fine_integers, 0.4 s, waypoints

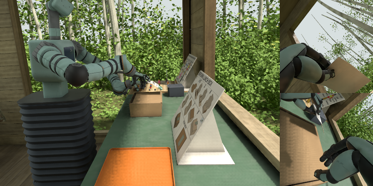R 494 -124 164, 14 11 -98, 72 67 17, 17, tips 13 23 104, 18 52 105, 3 52 105. L 547 66 163, 95 -7 -29, -29 2 -96, 0, tips 13 -36 104, 18 -44 105, 4 -45 105. Base. Camera 505 -1352 434, -1 97 -24, 100 0 -6
49373,-12354,16413,12187,27945,2334,1716,1269,2259,10449,1789,5245,10536,337,5224,10549,54689,6556,16268,-13818,14835,-10963,0,1296,-3645,10387,1775,-4423,10466,393,-4548,10453,0,0,0

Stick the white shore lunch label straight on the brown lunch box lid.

50976,-15582,16975,8980,29528,2195,239,1274,2984,10452,1790,4452,10545,336,4281,10560,51082,-1076,16409,-13443,14692,-11336,60,1474,-4925,9848,1675,-3524,10066,351,-4146,10215,0,11,-2
